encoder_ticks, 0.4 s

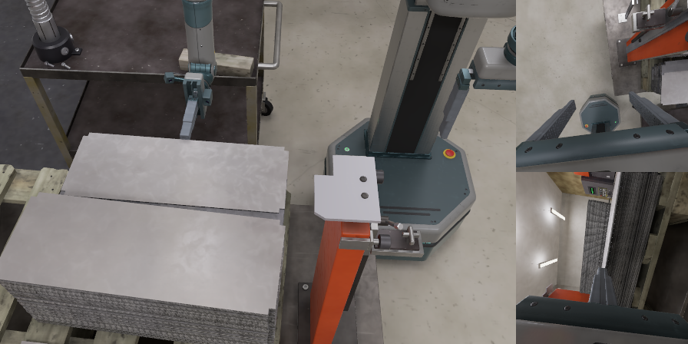R joints 16 85 -101 84 -87 -86 -89, 369 -715 245, 100 -4 0, 0 0 -100, 0. L joints 104 0 -86 76 -77 97 -103, 592 -115 547, 0 0 -100, 0 -100 0, 128. Torso joints 714. Camera 1197 -477 1195, -60 -4 -80, -6 100 0
2228,3017,894,3007,1061,1071,1033,0,3234,2046,1072,2910,1170,3155,879,128,714

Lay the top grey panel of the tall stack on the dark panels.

2302,3002,898,2987,1061,1150,1036,0,3232,2047,1071,2911,1169,3154,879,128,716
